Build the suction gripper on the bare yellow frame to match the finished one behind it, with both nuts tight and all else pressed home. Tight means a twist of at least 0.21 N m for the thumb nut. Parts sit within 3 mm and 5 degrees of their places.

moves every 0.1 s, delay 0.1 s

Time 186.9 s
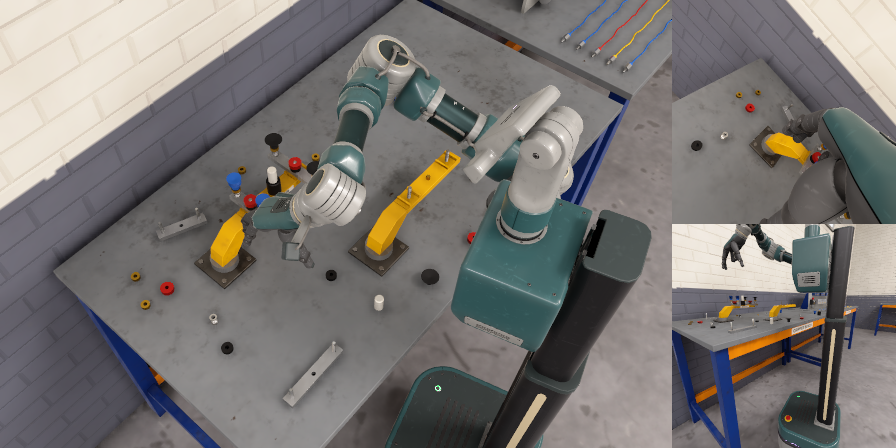C556 R468748406500600500411501546096t515488623i524605624m506606625r490540567l479539560e518709474

B525528500
B518520500
B509510500
hold
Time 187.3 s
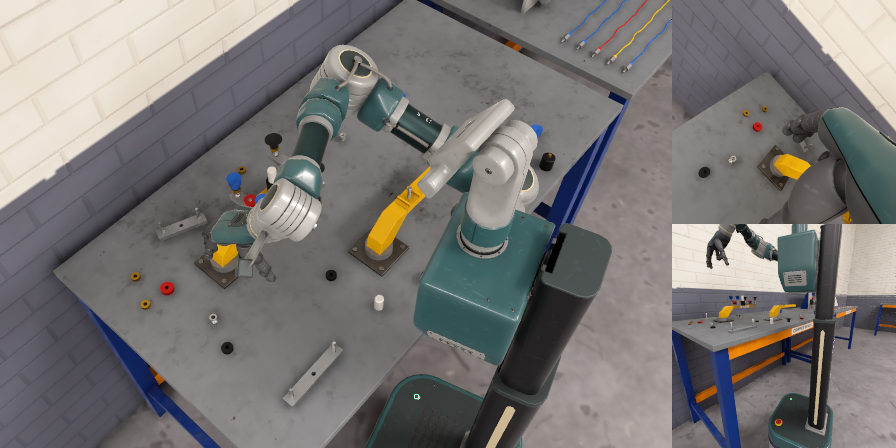C556 R454748400501600500411501546096t515488623i524605624m506606625r490540567l479539560e501709468

hold
hold
hold
hold
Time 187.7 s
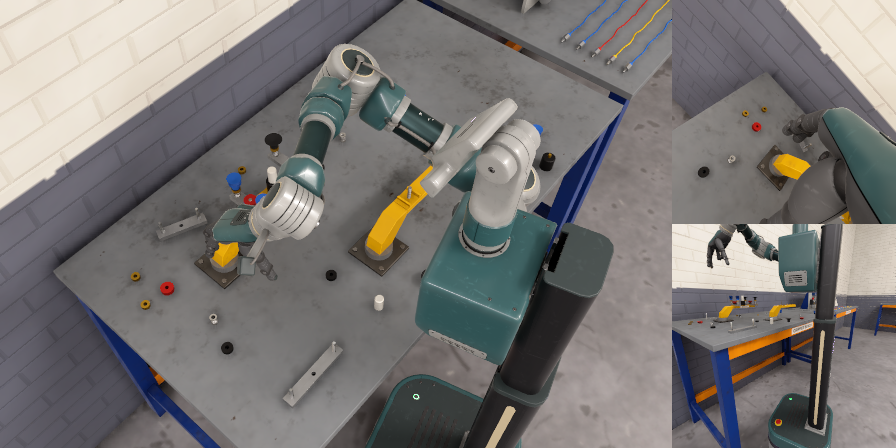C556 R455748401500600500411500546096t515488623i524605624m506606625r490540567l479539560e501709468

hold
hold
hold
hold
R501501498499500500500
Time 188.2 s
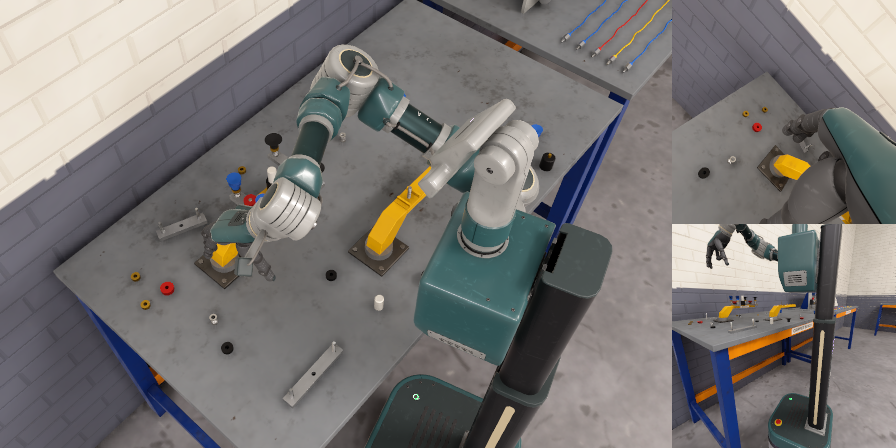C556 R455748401500600500411500546096t515488623i524605624m506606625r490540567l479539560e501709468

R501503496498500498500
R502506494495501497500e500501501
R503509490492502495500e502498502
R504511488490503494500e502498502
